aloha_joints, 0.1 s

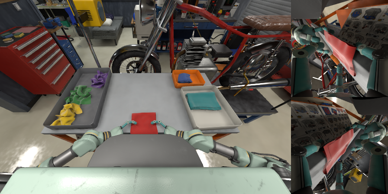R joints 8 51 -58 130 50 -30 -4, 291 -42 894, 29 83 -47, 16 44 88, 88, tips 0 -52 146, 45 26 146, -45 26 147. L joints -7 47 -38 131 67 -40 -19, 290 62 896, 31 -82 -47, -17 44 -88, 88, tips 0 52 146, 45 -26 146, -45 -26 147. Torso joints 461. Base. Head 0 52. Camera 98 0 1489, 61 0 -79, 0 -100 0
[-0.117, 0.812, -0.655, 2.290, 1.165, -0.707, -0.340, 0.62, 0.000, 0.052, 0.146, 0.045, -0.026, 0.146, -0.045, -0.026, 0.147, 0.139, 0.890, -1.008, 2.276, 0.870, -0.531, -0.067, 0.62, 0.000, -0.052, 0.146, 0.045, 0.026, 0.146, -0.045, 0.026, 0.147, 0.461, 0.000, 0.000, 0.000, 0.000, 0.907]

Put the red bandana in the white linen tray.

[-0.126, 0.813, -0.642, 2.326, 1.145, -0.734, -0.295, 0.62, 0.000, 0.052, 0.146, 0.045, -0.027, 0.146, -0.045, -0.026, 0.147, 0.128, 0.888, -0.989, 2.311, 0.858, -0.569, -0.030, 0.62, 0.000, -0.053, 0.146, 0.045, 0.026, 0.147, -0.046, 0.026, 0.147, 0.461, 0.000, 0.000, 0.000, -0.001, 0.907]
